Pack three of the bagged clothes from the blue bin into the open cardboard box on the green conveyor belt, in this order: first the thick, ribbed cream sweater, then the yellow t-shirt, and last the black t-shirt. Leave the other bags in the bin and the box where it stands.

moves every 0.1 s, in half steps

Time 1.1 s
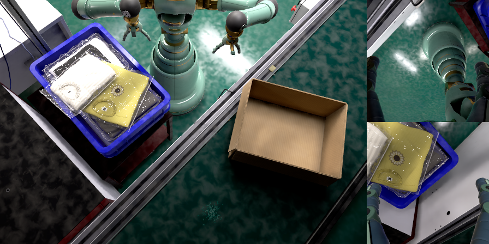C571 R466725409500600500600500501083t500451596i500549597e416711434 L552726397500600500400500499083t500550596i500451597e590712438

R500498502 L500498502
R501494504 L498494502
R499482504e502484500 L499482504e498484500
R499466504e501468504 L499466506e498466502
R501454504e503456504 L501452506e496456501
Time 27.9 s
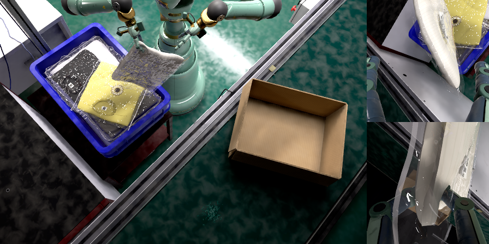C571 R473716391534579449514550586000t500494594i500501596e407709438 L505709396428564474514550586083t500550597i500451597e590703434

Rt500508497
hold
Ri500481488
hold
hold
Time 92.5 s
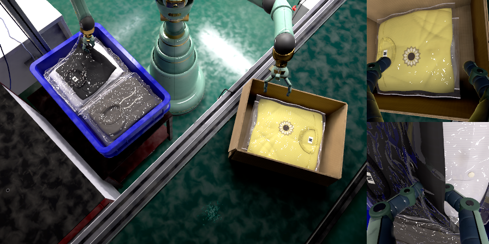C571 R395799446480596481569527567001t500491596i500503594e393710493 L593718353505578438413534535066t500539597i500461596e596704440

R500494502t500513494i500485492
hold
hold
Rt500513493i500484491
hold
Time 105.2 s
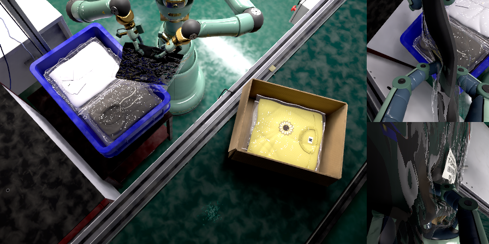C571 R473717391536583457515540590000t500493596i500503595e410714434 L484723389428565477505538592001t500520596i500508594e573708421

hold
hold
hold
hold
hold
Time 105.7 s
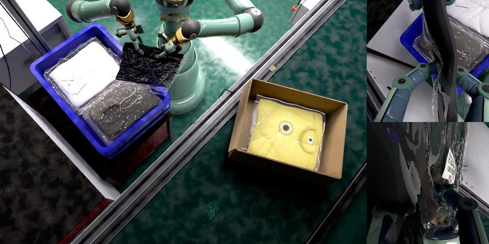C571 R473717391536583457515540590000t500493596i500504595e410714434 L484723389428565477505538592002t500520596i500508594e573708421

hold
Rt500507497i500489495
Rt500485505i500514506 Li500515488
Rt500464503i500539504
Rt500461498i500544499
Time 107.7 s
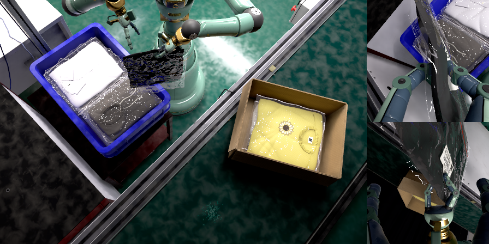C571 R467707396536583457515540590083t500450596i500549596e407710438 L484723389428565477505538592001t500519595i500507594e573708421

hold
hold
hold
hold
R483490511502502504500
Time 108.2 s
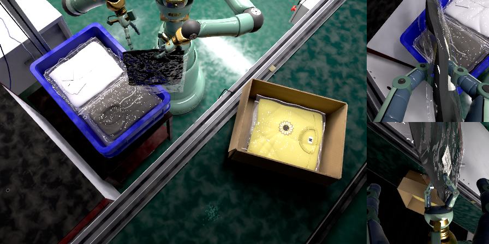C571 R466707396535583457515540590083t500450596i500549596e407710437 L484723389428565477505538592001t500519595i500507594e573708421

R465482520506506508500 L504494502
R455478524507510512500 L508478500498496500500
R453478524507512512500 L516460499496490498500
R455478522508510510500e485478525 L528438497496486498500
R459480522506508510500e485476527 L538424496494482498500
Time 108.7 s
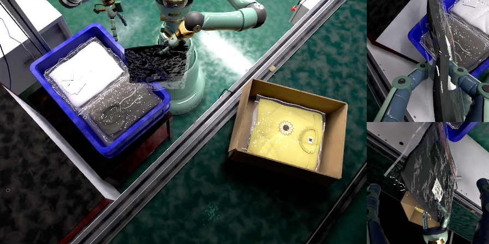C571 R454702402523589460520536591083t500450596i500549596e404706443 L489713388431565470498540592001t500519595i500507595e575703423

R467484520506508508500e489478524 L549420490494478498500
R477488515504506506500e491482520 L557424483494474498500
R488494509502504504500 L561426479494472498500
L561428477494472496500
R502498502 L563432475496470496500
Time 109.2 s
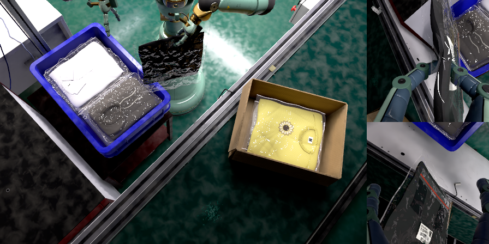C571 R449700404518591462522535591083t500450596i500549596e402702447 L502695382441565452479545587001t500519595i500507595e580693429

L567436473496468498500
L572442469494468496500
L576450465494466496500
L576454463496464496500
L576458463496464496500e497476512
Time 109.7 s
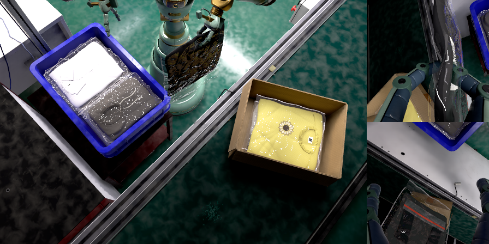C571 R449700404518591462522535591083t500450596i500549596e402702447 L522680372461565434455549575001t500519595i500507594e582686433

L574462465496464496500e495476512
L574468467496464496500
L574474465498464494500
L572480465498464494500
L568484467498464496500
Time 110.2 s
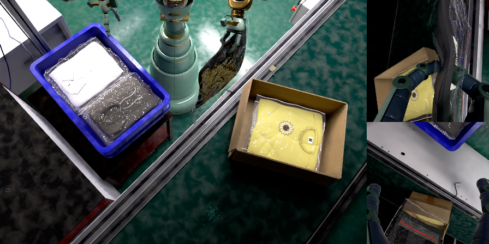C571 R449700404518591462522535591083t500450596i500549596e402702447 L545672361492564424434554552001t500519595i500507595e580681435

L564488469498466496500
L555490473498472496500
L547490476498476496500
L537492482498480498500
L527494489500486498500
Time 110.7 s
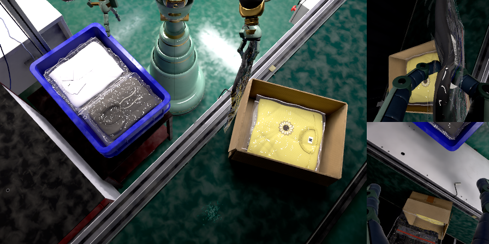C571 R449700404518591462522535591083t500450596i500549596e402702447 L558671353512564424425556535001t500519595i500507595e576679433

L514496497
hold
hold
hold
hold
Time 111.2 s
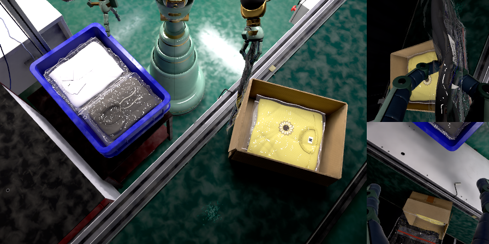C571 R449700404518591462522535591083t500450596i500549596e402702447 L559670353513564424425556534001t500519595i500507595e575679433

hold
hold
hold
hold
hold
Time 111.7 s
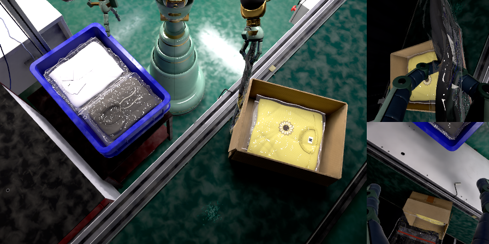C571 R449700404518591462522535591083t500450596i500549596e402702447 L559670353513564424425556534001t500519595i500507595e575679433

hold
hold
hold
hold
hold
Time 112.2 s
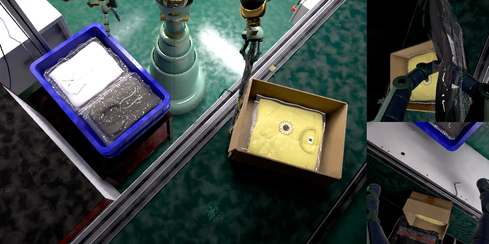C571 R449700404518591462522535591083t500450596i500549596e402702447 L559670353513564424425556534001t500519595i500507595e575679433

hold
hold
hold
hold
hold
hold
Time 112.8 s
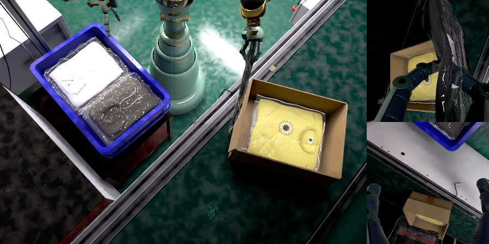C571 R449700404518591462522535591083t500450596i500549596e402702447 L559670353513564424425556534001t500519595i500507595e575679433

hold
hold
hold
hold
hold
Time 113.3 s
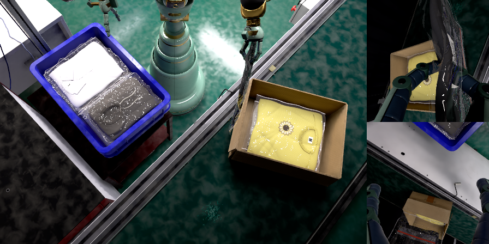C571 R449700404518591462522535591083t500450596i500549596e402702447 L559670353513564424425556534001t500519595i500507595e575679433

hold
hold
hold
hold
hold
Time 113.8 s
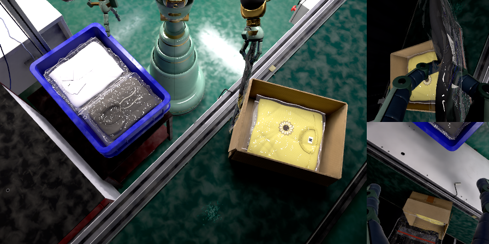C571 R449700404518591462522535591083t500450596i500549596e402702447 L559670353513564424425556534001t500519595i500507595e575679433

hold
hold
hold
L518498499498500498500
L538498496496502496500
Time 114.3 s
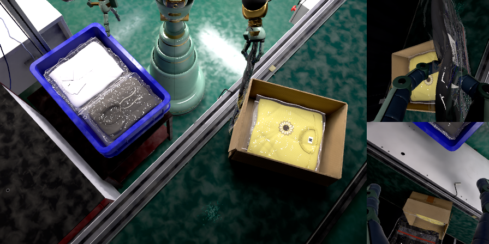C571 R449700404518591462522535591083t500450596i500549596e402702447 L561670352514563424425557534001t500519595i500507595e575679433

L556498493494506494500
L567500489494508494500e514506505
L573500485494508492500
L575498485492506492500
L573504483492506492500
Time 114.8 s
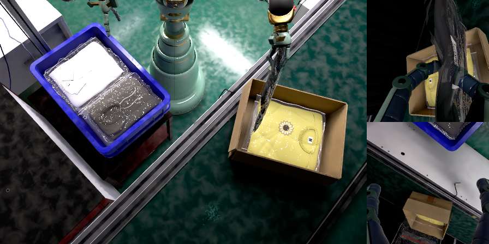C571 R449700404518591462522535591083t500450596i500549596e402702447 L580670347513558419432564535001t500519595i500507595e579682434

L571514483494504492500
L565528487496502494500
L557542489
L551550490498498498500
L549556490498496498500
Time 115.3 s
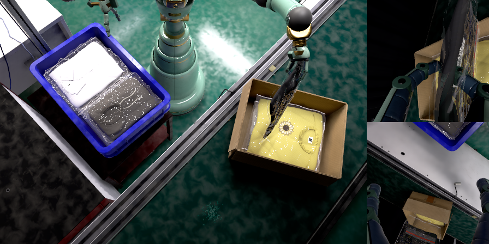C571 R449700404518591462522535591083t500450596i500549596e402702447 L596681343514555418435568534001t500519595i500507595e582688433

L547556490498494498500t500489497
L545556490498494500500
L543558490498494500500
L542560492498492498500
L538562492498490498500
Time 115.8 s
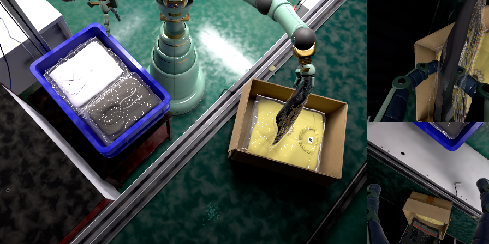C571 R449700404518591462522535591083t500450596i500549596e402702447 L608696339520554418434569530001t500519595i500507595e586696432

L528562493500490500500
L494556500500490500500e514520503
L458548508502490502500e523514515
L437536515502490502500e519506513
L431528515502490502500e510506508
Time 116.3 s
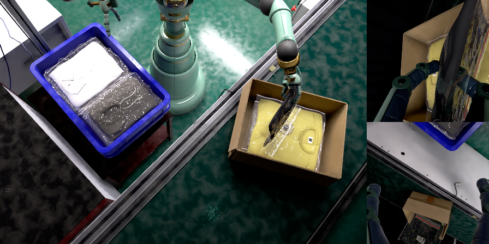C571 R449700404518591461522535591083t500450596i500549596e402702447 L604710339527555421431568524001t500519595i500507595e591701435

L429530513504492504500e500508498
L429534513504494504500e496510492
L431538513504494504500e494506494
L437542513504494506500e492512490
L443546513504496508500e492514490
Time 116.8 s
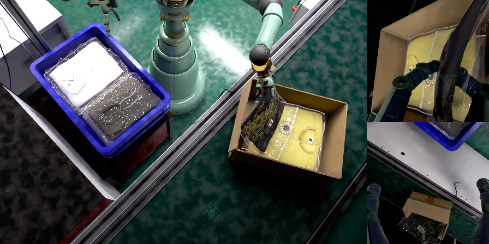C571 R449700404518591462522535591083t500450596i500549596e402702447 L584722342530559425426564521001t500519595i500507595e591704435

L453552514504496508500
L480558507505496512500
L508564498507498516500
L530564491507498518500
L541560488509498516500
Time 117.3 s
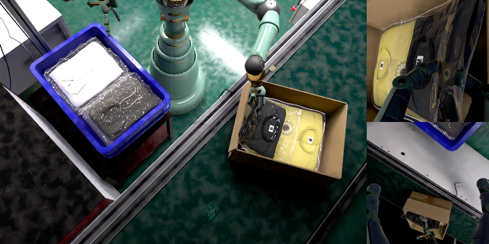C571 R449700404518591461522535591083t500450596i500549596e402702447 L583739342523567430418552523001t500519595i500507595e591710433

L543558486507498514500
L541558486507498512500
L537554490506498510500
L532546493504498508500
L528536495504498506500
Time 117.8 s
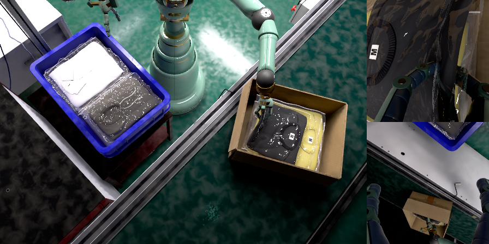C571 R449700404518591462522535591083t500450596i500549596e402702447 L593754338517574435412542524002t500520596i500508594e588717430

L520526497504500504500
L510514498
hold
hold
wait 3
L498496504i500513490
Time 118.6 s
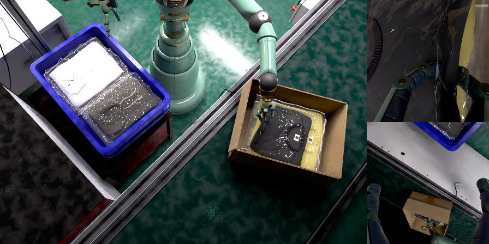C571 R449700404518591462522535591083t500450596i500549596e402702447 L595757337516575435412541525001t500521596i500509593e585719428

hold
hold
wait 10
Lt500490497i500509494
Lt500502501i500487505
Lt500516501i500460506
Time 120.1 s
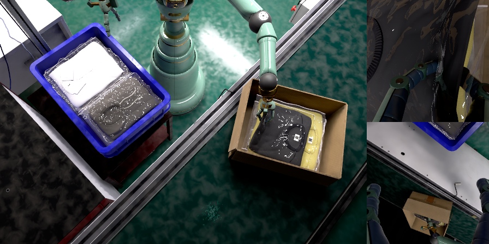C571 R449700404518591462522535591083t500450596i500549596e402702447 L595756337516575435412541525010t500523597i500502596e585719428

Lt500520500i500453502
Lt500519498i500458497
Lt500513497i500478496
Li500492498
hold
